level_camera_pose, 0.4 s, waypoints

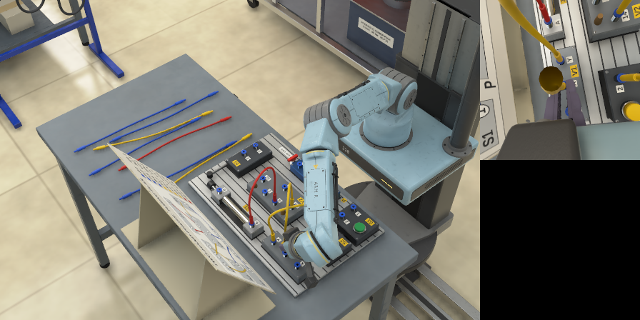R 45 1305 883, -39 77 51, 80 1 60, 9. Base. Camera 1398, -4 74 67, 100 5 0
R511826471461577551580501560009 B500500500

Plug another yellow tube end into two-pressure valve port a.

R511827471461577551580501560000
